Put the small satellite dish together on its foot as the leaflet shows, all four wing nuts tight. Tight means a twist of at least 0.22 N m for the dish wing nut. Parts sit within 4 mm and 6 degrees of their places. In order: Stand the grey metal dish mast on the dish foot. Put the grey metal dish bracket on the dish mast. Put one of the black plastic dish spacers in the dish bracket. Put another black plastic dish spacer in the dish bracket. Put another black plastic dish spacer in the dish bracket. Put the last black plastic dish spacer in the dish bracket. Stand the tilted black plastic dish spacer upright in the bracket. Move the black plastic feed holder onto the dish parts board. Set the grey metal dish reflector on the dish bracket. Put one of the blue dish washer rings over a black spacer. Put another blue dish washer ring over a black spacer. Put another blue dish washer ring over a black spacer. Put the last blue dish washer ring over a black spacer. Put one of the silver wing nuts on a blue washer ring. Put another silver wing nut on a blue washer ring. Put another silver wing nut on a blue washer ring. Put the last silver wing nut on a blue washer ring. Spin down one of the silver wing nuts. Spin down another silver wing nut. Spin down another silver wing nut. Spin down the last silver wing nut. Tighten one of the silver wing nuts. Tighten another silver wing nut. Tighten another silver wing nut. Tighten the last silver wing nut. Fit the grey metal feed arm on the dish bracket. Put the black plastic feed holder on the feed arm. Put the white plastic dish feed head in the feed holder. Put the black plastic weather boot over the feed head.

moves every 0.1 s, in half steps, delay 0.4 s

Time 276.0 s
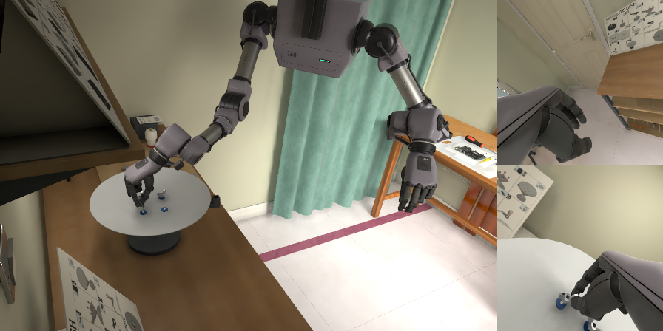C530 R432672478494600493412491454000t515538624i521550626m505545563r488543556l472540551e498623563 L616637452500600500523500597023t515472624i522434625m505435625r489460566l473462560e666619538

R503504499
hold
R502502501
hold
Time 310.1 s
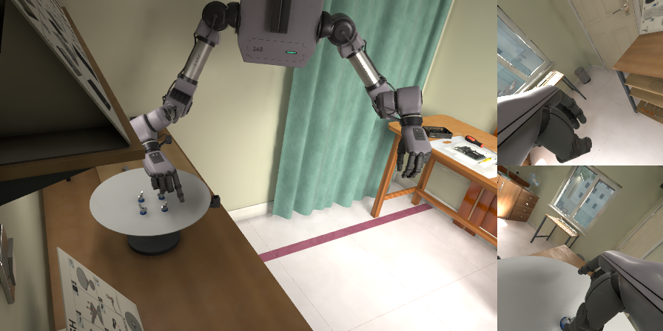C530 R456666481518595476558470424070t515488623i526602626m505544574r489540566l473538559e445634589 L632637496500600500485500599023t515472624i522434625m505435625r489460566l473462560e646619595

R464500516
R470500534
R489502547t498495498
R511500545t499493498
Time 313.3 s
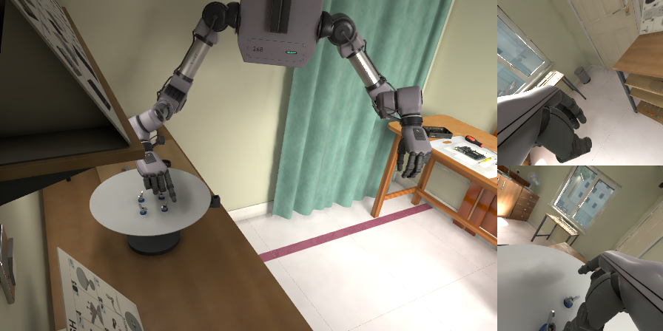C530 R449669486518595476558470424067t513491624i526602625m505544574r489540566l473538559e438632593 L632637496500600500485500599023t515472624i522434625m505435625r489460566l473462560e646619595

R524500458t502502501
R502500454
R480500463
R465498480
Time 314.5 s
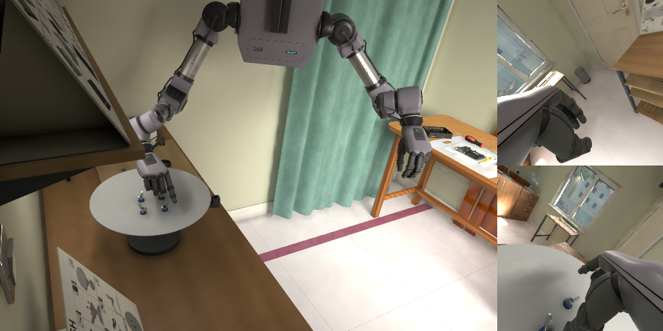C530 R449669485518595476558470424067t513492624i526603625m505544574r489540566l473538559e439632592 L632637496500600500485500599023t515472624i522434625m505435625r489460566l473462560e646619595

R532500461t504501500
R514500452500500500500t504504501
R489498455t503506502
R471498468t500507502
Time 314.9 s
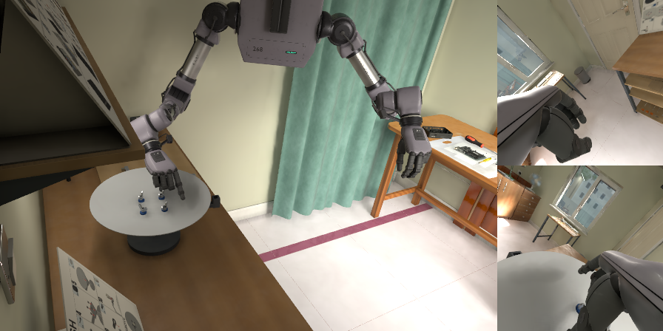C530 R456670489518596476558470424074t512484621i526603625m505544574r489540566l473538559e441634598 L632637496500600500485500599023t515472624i522434625m505435625r489460566l473462560e646619595

R461498496t498507502
R463496518t497505501
R473488520t497500500
R491476507t498495499
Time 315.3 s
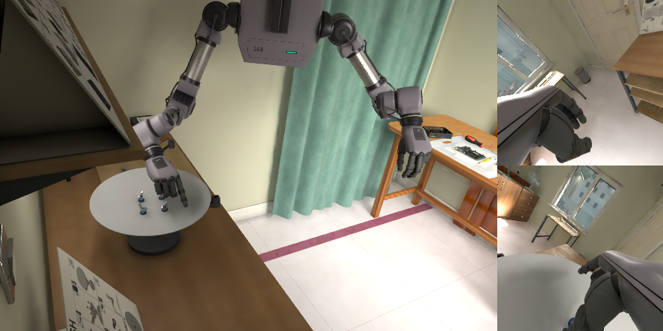C530 R457670480518596477558470424071t519487622i526603625m505544574r489540566l473538559e447635588 L633637496500600500485500599023t515472624i522434625m505435625r489460566l473462560e646619595

R515480493
R532488489t499496499
R526494493t500496499
R510498497t500496500
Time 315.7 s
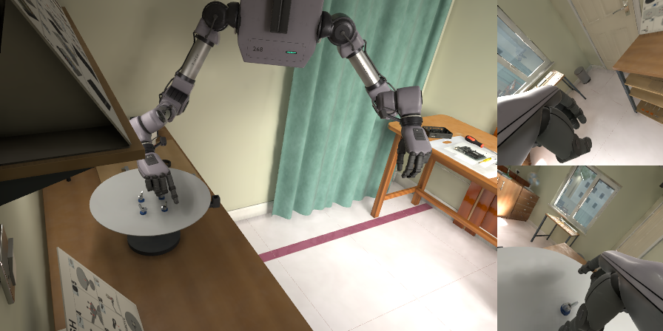C530 R451667482518595476558470424062t516496624i526603625m505544574r489540566l473538559e441632590 L632637496500600500485500599023t515472624i522434625m505435625r489460566l473462560e646619595

hold
hold
hold
hold
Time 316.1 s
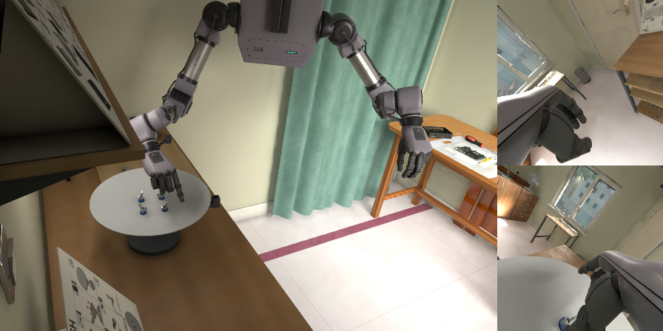C530 R456665481518596477558470424069t515489623i526603625m505544574r489540566l473538559e444633588 L632637496500600500485500599023t515472624i522434625m505435625r489460566l473462560e646619595

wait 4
R501506503
R502514505
R503518503
R499518502
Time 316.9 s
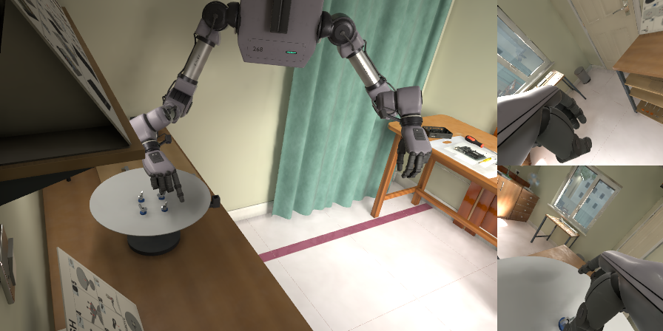C530 R456665481518596476558470424070t515488623i526603625m505544574r489540566l473538559e444633588 L632637496500600500485500599023t515472624i522434625m505435625r489460566l473462560e646619595

R485510501
R470504506
R465500519
R468500533t499497499
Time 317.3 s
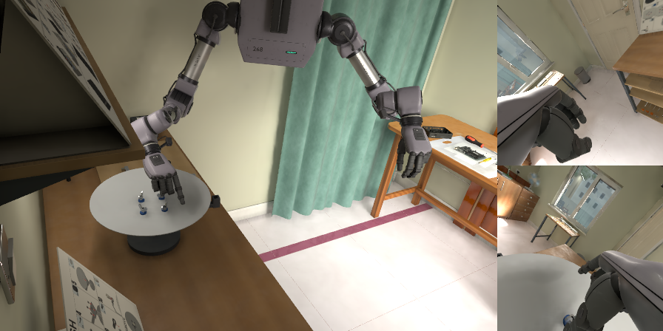C530 R456669481518595476558470424070t515488623i526603625m505544574r489540566l473538559e445634589 L632637496500600500485500599023t515472624i522434625m505435625r489460566l473462560e646619595

R486500542t498493498
R507502543t498489497
R532502529t501492497
R546502509t502495498
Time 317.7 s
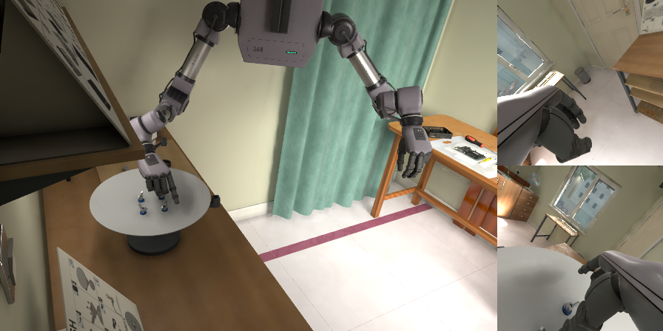C530 R450669485518595476558470424062t516496625i526603625m505544574r489540566l473538559e439632593 L633637496500600500485500599023t515472624i522434625m505435625r489460566l473462560e646619595

R545500483t501500500
R536500467t500502501
R515502459
R495502457t500502501
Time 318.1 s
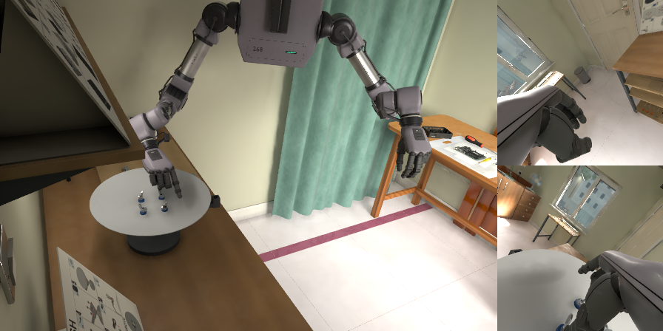C530 R454669491518596476558470424073t515486622i526603625m505544574r489540566l473538559e439633599 L632637496500600500485500599023t515472624i522434625m505435625r489460566l473462560e646619595

R473502469
R459500485
R453500506t498501500
R459498525t496500500
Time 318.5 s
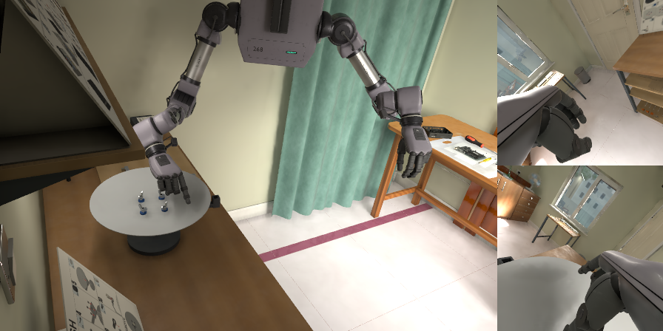C530 R459669483518595476558470424072t515487623i526603625m505544574r489540566l473538559e448636592 L633637496500600500485500599023t515472624i522434625m505435625r489460566l473462560e646619595

R474498541t496497499
R492500548t497493498
R514502542t499493498
R533504527t501494498
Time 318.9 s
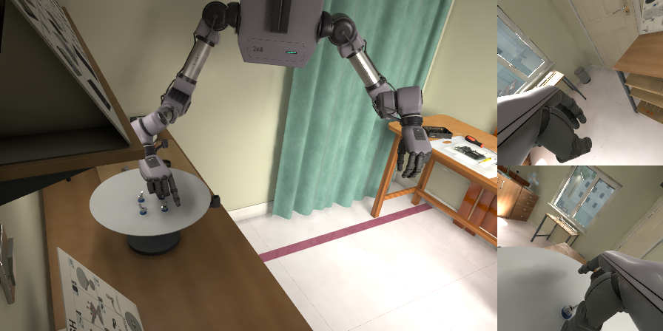C530 R452669482518595476558470424066t517492624i526603625m505544574r489540566l473538559e443633589 L633637496500600500485500599023t515472624i522434625m505435625r489460566l473462560e646619595

R540502500t502497499
R534496478t502500500
R518484479t502502501
R504474489
